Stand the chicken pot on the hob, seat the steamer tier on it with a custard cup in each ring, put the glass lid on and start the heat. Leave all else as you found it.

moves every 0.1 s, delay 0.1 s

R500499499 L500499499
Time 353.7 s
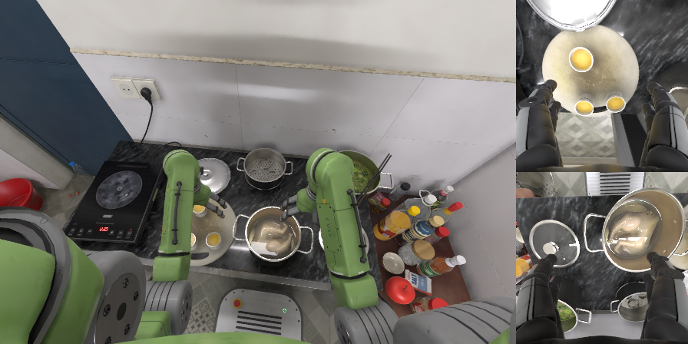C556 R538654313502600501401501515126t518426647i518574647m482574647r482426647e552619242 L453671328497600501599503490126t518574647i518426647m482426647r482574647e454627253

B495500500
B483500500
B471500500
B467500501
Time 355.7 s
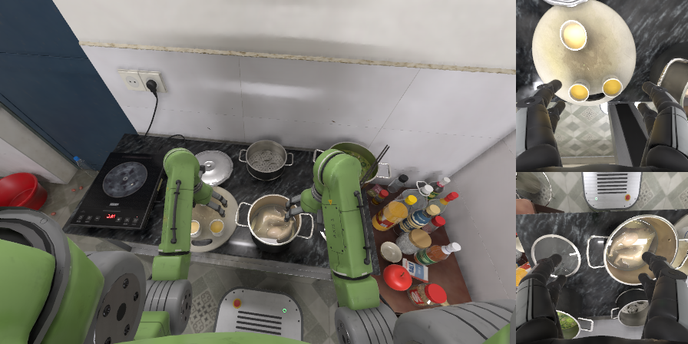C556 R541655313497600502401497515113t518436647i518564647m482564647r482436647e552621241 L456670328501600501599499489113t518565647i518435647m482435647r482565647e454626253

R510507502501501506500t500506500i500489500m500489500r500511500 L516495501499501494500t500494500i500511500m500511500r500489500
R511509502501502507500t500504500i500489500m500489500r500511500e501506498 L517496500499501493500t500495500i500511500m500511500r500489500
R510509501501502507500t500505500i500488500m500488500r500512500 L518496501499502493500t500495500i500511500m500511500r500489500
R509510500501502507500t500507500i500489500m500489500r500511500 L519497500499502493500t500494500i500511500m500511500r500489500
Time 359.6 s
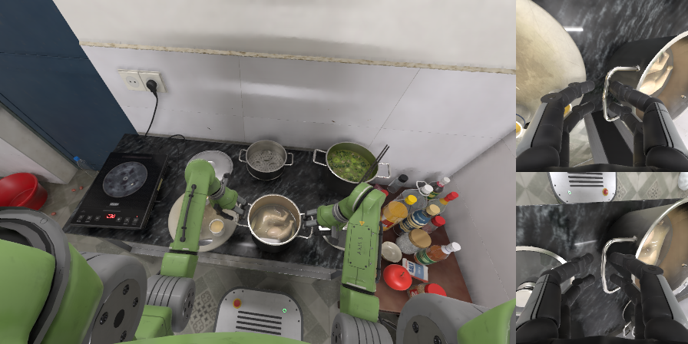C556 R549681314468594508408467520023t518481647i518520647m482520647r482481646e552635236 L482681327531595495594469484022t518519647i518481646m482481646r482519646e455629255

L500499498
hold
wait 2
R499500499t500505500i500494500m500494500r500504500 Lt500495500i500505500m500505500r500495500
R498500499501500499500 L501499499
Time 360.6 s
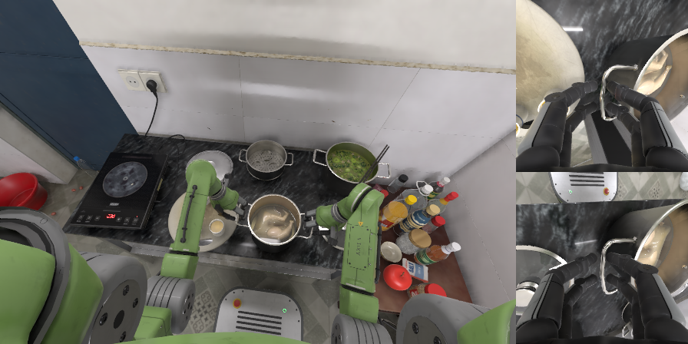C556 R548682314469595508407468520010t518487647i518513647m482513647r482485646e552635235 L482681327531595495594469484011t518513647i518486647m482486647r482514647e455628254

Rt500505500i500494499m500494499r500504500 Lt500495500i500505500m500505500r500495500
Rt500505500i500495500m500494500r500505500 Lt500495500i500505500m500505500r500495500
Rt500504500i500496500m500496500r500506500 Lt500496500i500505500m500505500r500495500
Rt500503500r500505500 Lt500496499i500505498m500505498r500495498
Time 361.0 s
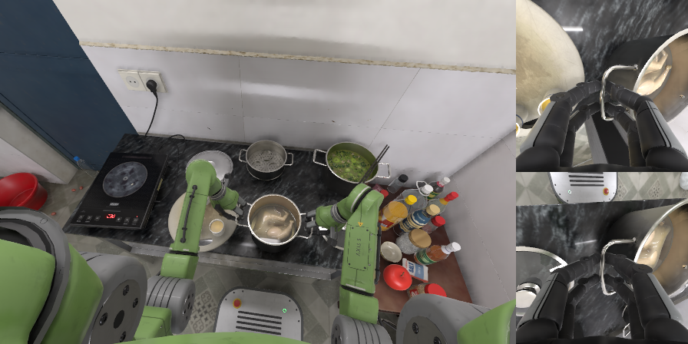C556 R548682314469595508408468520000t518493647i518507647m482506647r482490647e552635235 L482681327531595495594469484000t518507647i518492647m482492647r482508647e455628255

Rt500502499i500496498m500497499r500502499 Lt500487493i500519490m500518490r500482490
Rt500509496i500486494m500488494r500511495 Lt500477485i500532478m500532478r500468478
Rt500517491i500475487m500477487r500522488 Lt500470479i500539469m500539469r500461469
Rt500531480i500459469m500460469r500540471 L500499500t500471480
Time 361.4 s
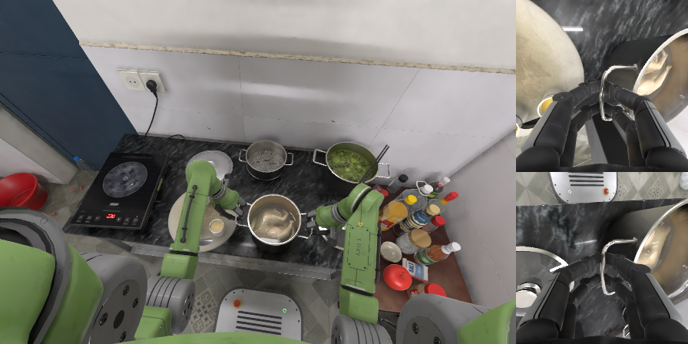C556 R548682314469595509408468520000t518494647i518505647m482504647r482493647e552635235 L483681327531595495594468484000t518505646i518495645m482497645r482504645e455628254

R500496499t500532478i500457465m500458466r500541468 L499496500i500539469r500462470
R500492499 L499493500i500539470m500536472
R500488499t500525482i500462468 L499488500i500536472
R500485499i500453461 L500485499
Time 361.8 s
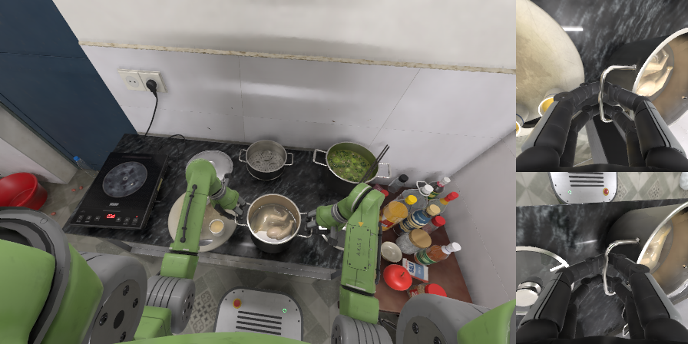C556 R548680314469595508408468520000t518503642i518508649m482504646r482495646e552634235 L482680326531595495594469484000t518503645i518497644m482497644r482504645e455628254

R500483498500500501500 L500483498e500498501
R500480498 L500480497
R500480498 L500480498
R500480499 L500481499
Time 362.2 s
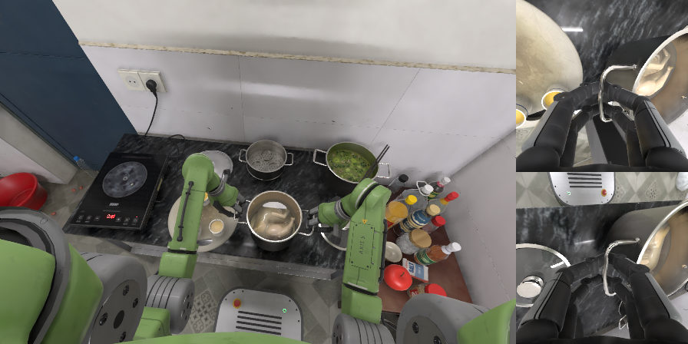C556 R548674314468594509408467520000t518503642i518508649m482504646r482495646e552633235 L482673326531595495594469484000t518503645i518497644m482497644r482504645e455627254

R501480502 L500481501
R501480504 L499481504
R500480506 L500481506
R500481507 L500482506
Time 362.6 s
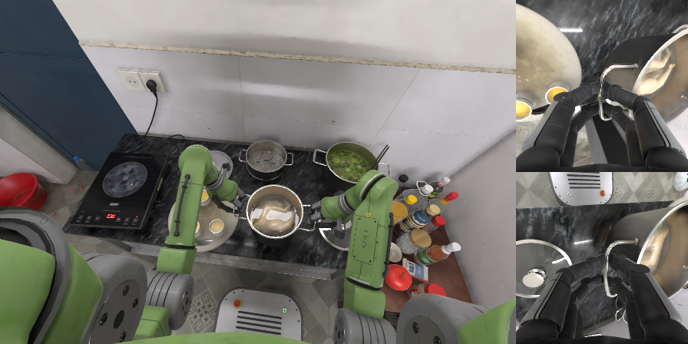C556 R548666315468594508408467520000t518502642i518508649m482504646r482495646e553630238 L482666327531595495594469484000t518503645i518498644m482497644r482505646e455623256

R501481508 L501481507m500537471
R502481509 L501481509r500460469
R502483510 L501482511
R501485510 L501484511
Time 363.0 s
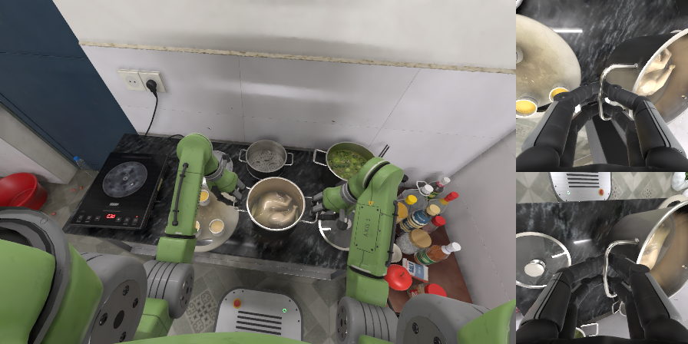C556 R549659319468594508408467520000t518502642i518508649m482504646r482495646e554627243 L483659332531595495594468484000t518503645i518498644m482496645r482505646e455619260

R501488509 L501487509
R501488508e502490510 L501487507
R501489507t500522485 L500488507
R501491506 L500490506
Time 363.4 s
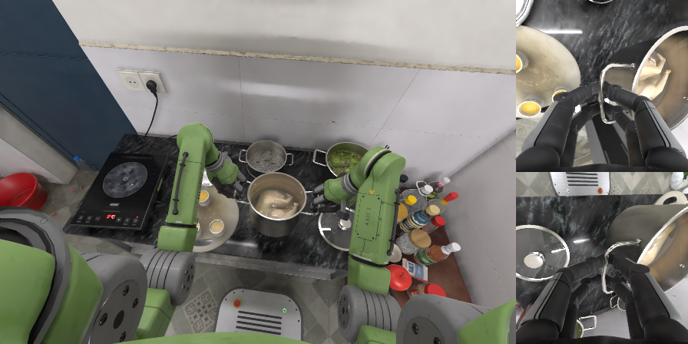C556 R549656323468594508408467520000t518502642i518508649m482504646r482495646e555625247 L484656336531595494594469484000t518503645i518497644m482497644r482506646e456617265

R501494503 L500494503
L500497500
L500497498
hold
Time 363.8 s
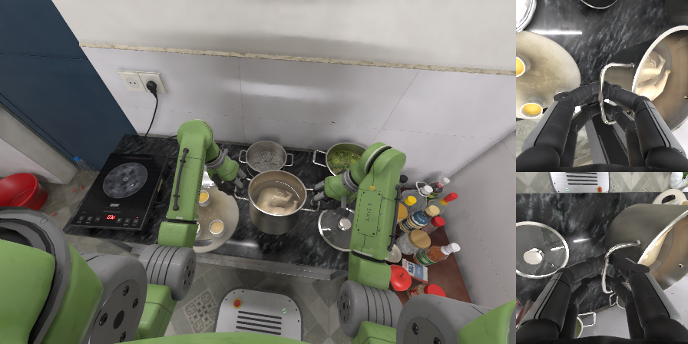C556 R549655325468594508408467520000t518503642i518508649m482503646r482498644e555623249 L484655337531595494594468484000t518503645i518497644m482497644r482506646e456615267

Rr500536472
hold
L500500499
hold
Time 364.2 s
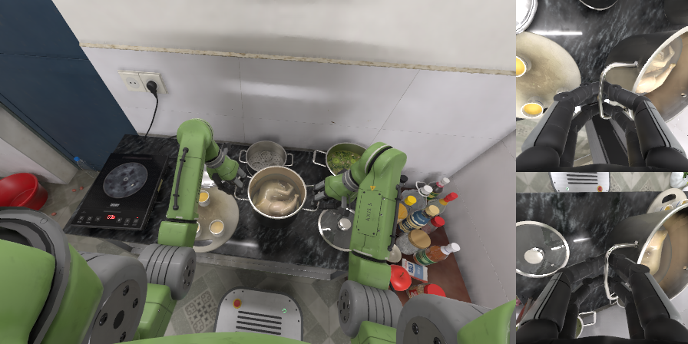C556 R550655325468594508408467520000t518502642i518508649m482503646r482498644e555623249 L484654337531595495594468484000t518503645i518497644m482497644r482505646e456615267

L499495498
R500499498
R500498499 L499497499
hold
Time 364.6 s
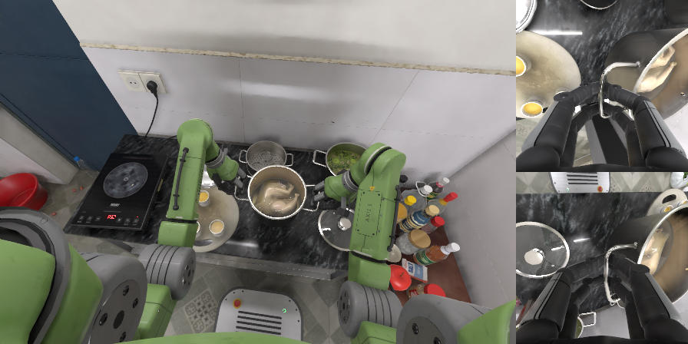C556 R550655325468594508408467520000t518502642i518508649m482503646r482498644e555623249 L484654337531595495594469484000t518503645i518498644m482496645r482505646e456615267

L500500497
L499497498
R500498498
hold
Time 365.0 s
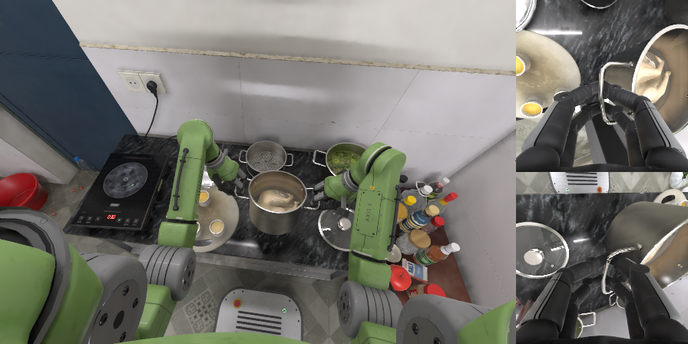C556 R550655325468594508408467520000t518502642i518508649m482503646r482498644e555623249 L484654337531595495594468484000t518503645i518497644m482497644r482506646e456615267

R501497500
R500496499 L500499498
hold
L499495498
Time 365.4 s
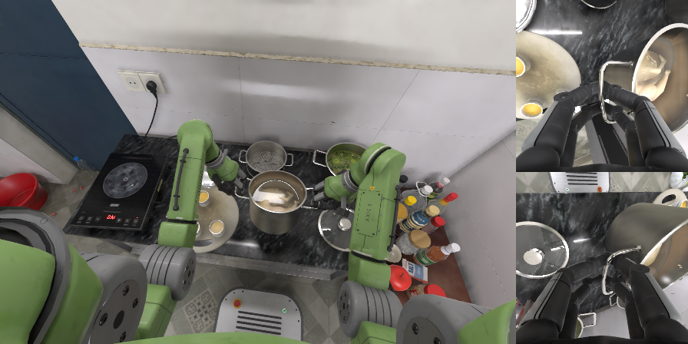C556 R550655325468594508408467520000t518503642i518508649m482503646r482498644e555623249 L484655337531595494594468484000t518503645i518497644m482497644r482505646e456615267

R500499498 L499495499
hold
R500496499
L500500497
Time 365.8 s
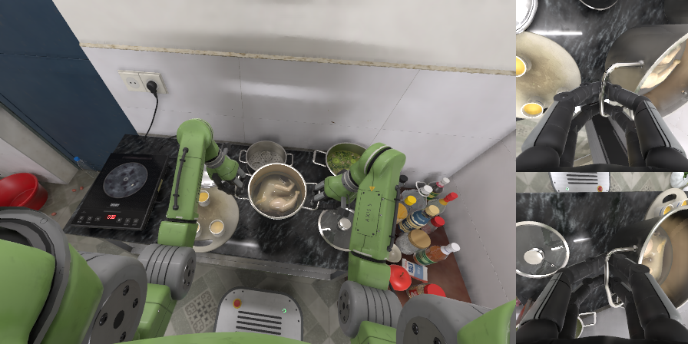C556 R550655325468594508408467520000t518502642i518508649m482503646r482498644e555623249 L484654337531595495594468484000t518503645i518498644m482496645r482505646e456615267

L500497497
R500498498 L499494498i500537471
hold
R500496501
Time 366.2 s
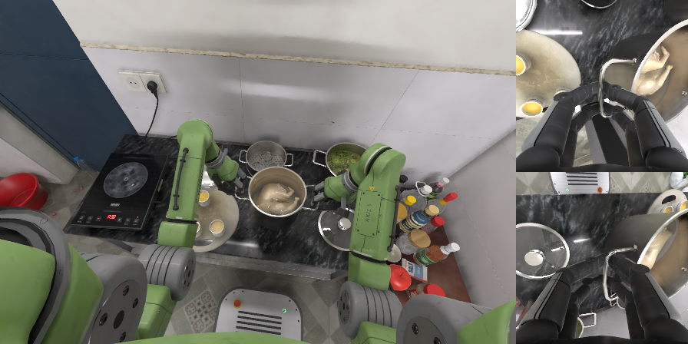C556 R550655325468594508408467521000t518502642i518508649m482503646r482498644e555623250 L484654337531595495594468484000t518503645i518497644m482496645r482505646e456615267

L500500499
hold
L499494497
R501498499
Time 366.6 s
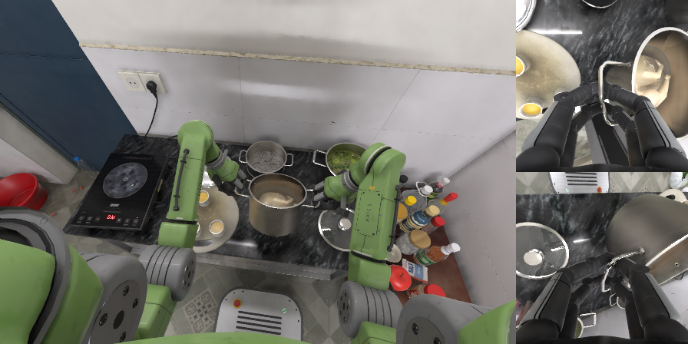C556 R549655325468594508408467521000t518503642i518508649m482503646r482497644e555623249 L484655337531595494594468484000t518503645i518497644m482497644r482505646e456616267

R501500500
R500496500 L500499500t500470480
L499500498500500501500m500538471
hold
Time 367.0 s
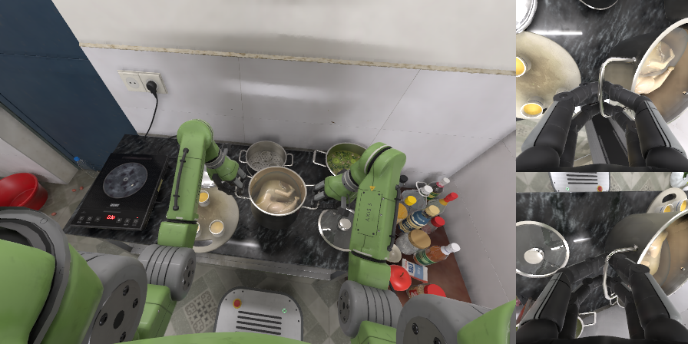C556 R550655325468594508408467521000t518503642i518508649m482503646r482497644e555623249 L484655337531595494594469484000t518505646i518496645m482497644r482505646e456615266

R500498498 Li500538470
hold
R500496500
L500498499t500470479i500537471
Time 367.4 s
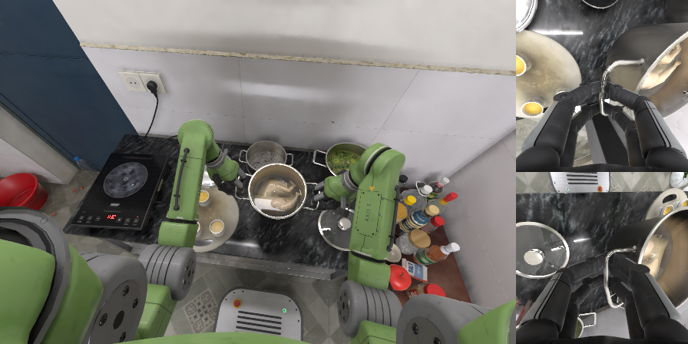C556 R550655325468594508408467520000t518503642i518508649m482503646r482497644e555624249 L484655337530595495594469484000t518506646i518497644m482496645r482505646e456615267

hold
hold
R500498499
hold
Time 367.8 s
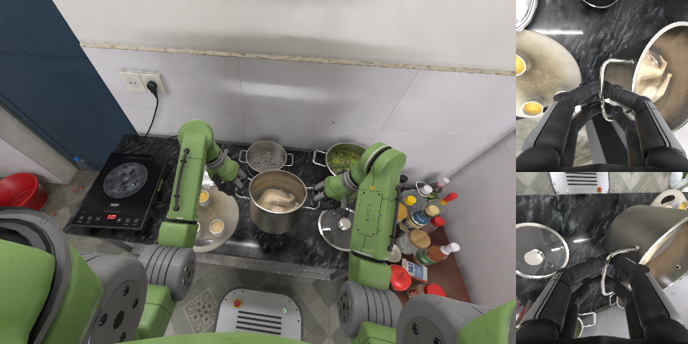C556 R550655325468594508408467521000t518502643i518508649m482503646r482497644e555623250 L484655337530595494594469484000t518505646i518496645m482496645r482506646e456615267

R500496500 Lm500538470
Lm500537471
hold
R500498498
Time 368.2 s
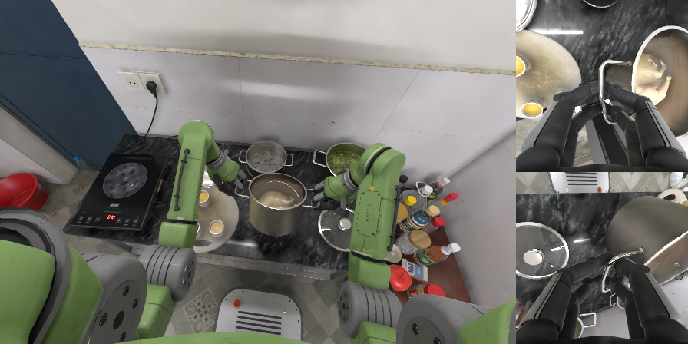C556 R549655324468594508408467521000t518503642i518508649m482503646r482497644e555623249 L484655337530595494594469484000t518505646i518496645m482498644r482504645e456615266

hold
R501496500
R500495499
hold
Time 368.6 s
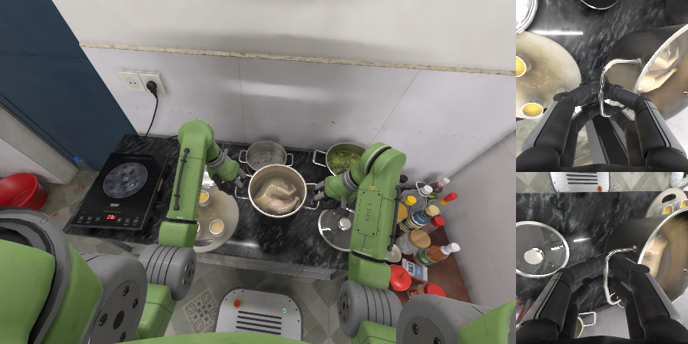C556 R550655325468594508408467520000t518502642i518508649m482503646r482497644e555623249 L484655337530595495594469484000t518505646i518496645m482498644r482504645e456615267

hold
R500498498
R501498500
hold
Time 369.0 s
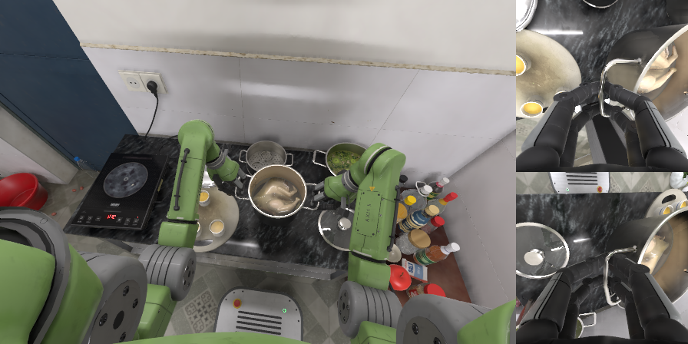C556 R550655325468594508408467520000t518503642i518508649m482503646r482497644e555623249 L484655337530595495594469484000t518506646i518497645m482497644r482504645e456615267

hold
hold
R500497498
hold
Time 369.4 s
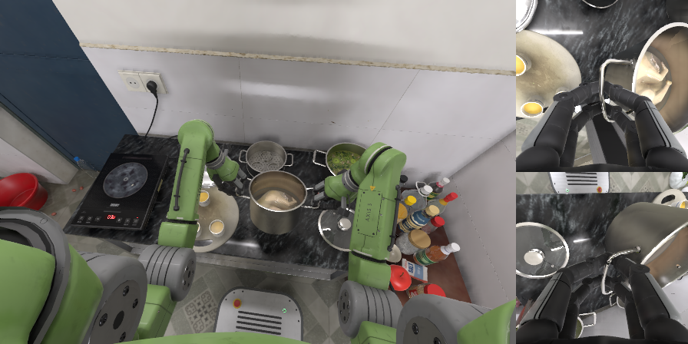C556 R550655325468594508408467521000t518503642i518508649m482503646r482497644e555623250 L484655337530595494594469484000t518505646i518496645m482498644r482504645e456615267

R500496500
hold
hold
hold
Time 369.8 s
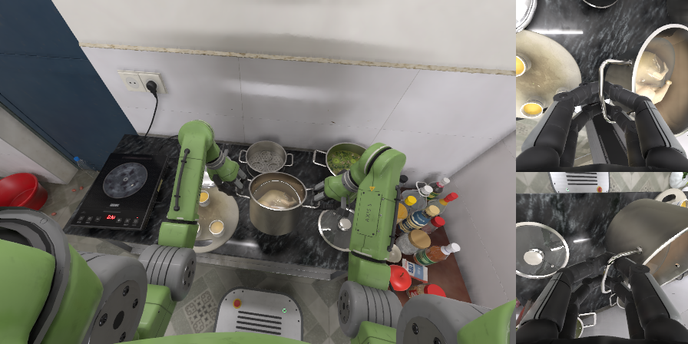C556 R550655324468594508408467521000t518503642i518508649m482503646r482497644e555623249 L484655337530595494594469484000t518505646i518496645m482498644r482504645e456615266

R500499499
R500498500
hold
hold
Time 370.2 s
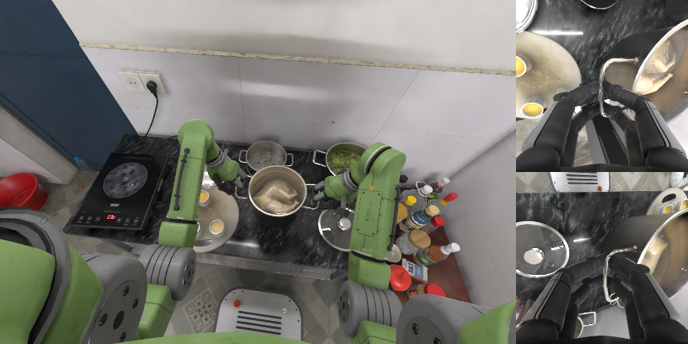C556 R550655325468594508408467521000t518503642i518508649m482503646r482497644e555623249 L484655337530595495594469484000t518505646i518496645m482498644r482504645e456615267

hold
R500498499
R500497500
hold
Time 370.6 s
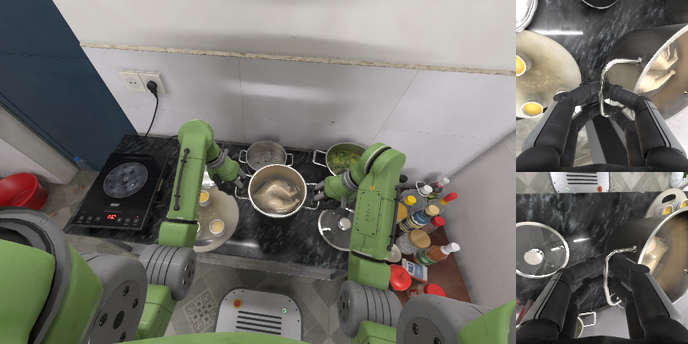C556 R550655325468594508408467520000t518503642i518508649m482503646r482497644e555624250 L484655337530595495594469484000t518505646i518497645m482498644r482504645e456615267

hold
Li500538470
R500499498
hold
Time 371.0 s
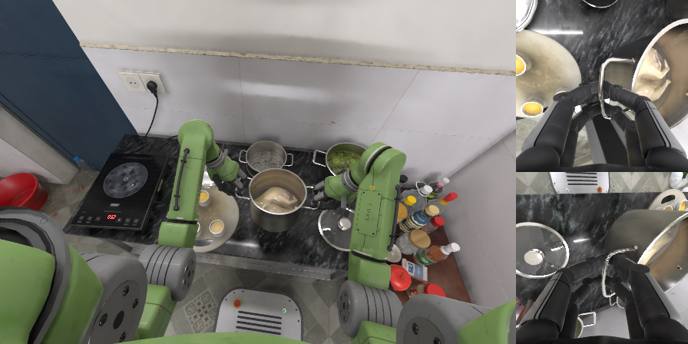C556 R550655325468594508408467521000t518502642i518508649m482503646r482497644e555623250 L484655337530595494594469484000t518505646i518496645m482498644r482504645e456615267

R500496499
R500495498
hold
R500499498
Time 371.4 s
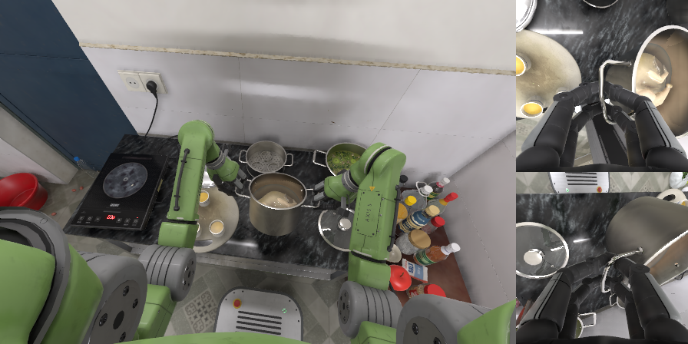C556 R550655325468594508408467521000t518503642i518508649m482503646r482497644e555623249 L484655337530595494594469484000t518505646i518496645m482498644r482504645e456615267

R501498499
hold
R500497498
hold
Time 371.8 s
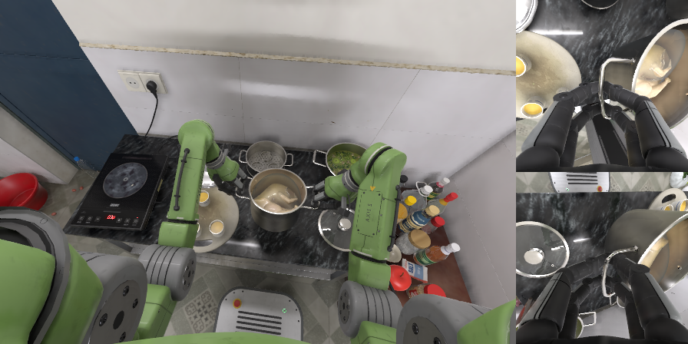C556 R550655324468594508408467521000t518503642i518508649m482503646r482497644e555623249 L484655337530595494594469484000t518505646i518496645m482498644r482504645e456615266

R500498499
R500498499
hold
hold
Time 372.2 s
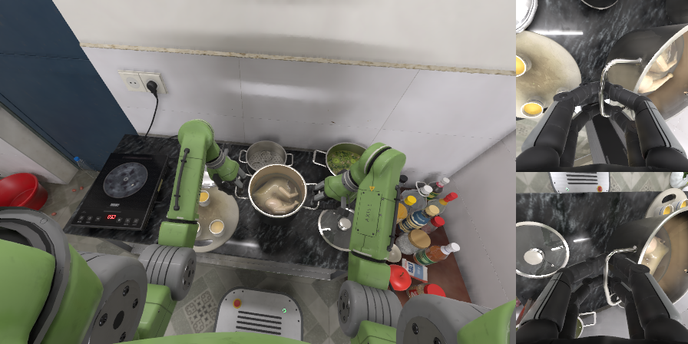C556 R550655325468594508408467520000t518503642i518508649m482503646r482497644e555624249 L484655337530595495594469484000t518505646i518497645m482498644r482504645e456615267

hold
R500497499m500459466
hold
R500496500
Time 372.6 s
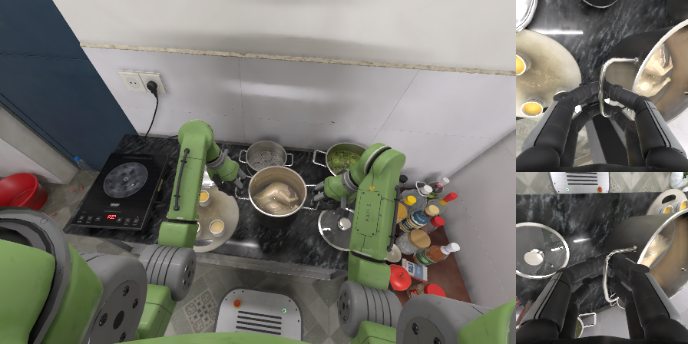C556 R550655325468594508408467521000t518503642i518508649m482503646r482497644e555624250 L484655337530595495594469484000t518505646i518497645m482498644r482504645e456615267

R500496498
hold
R500498498
hold
